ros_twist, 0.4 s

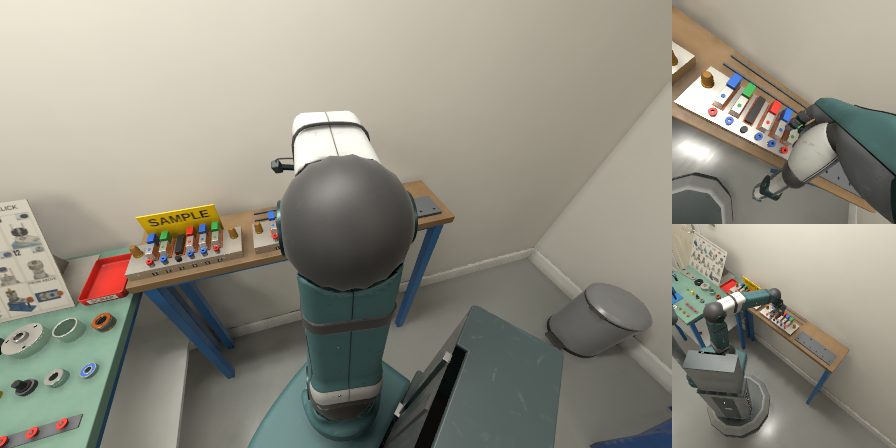R 354 -275 147, -19 23 -95, 65 -70 -30, 62, tips 15 -5 124, 15 99 125, 6 43 74. Base. Head -53 44. Camera -11 107 600, 43 -57 -69, -80 -60 0

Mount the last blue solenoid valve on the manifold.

twist: {linear: {x: -0.062, y: -0.020, z: 0.017}, angular: {x: 0.10, y: 0.11, z: -0.09}}
gripper: {position: 0.062}
thumb: {thumb_x: 0.000, thumb_y: 0.000, thumb_z: 0.000}
index: {index_x: 0.000, index_y: 0.000, index_z: 0.000}
middle: {middle_x: 0.000, middle_y: 0.000, middle_z: 0.000}
cmd_vel: {linear: {x: 0.000, y: 0.000}, angular: {z: 0.000}}
head: {pan: 0.00, tilt: 0.00}
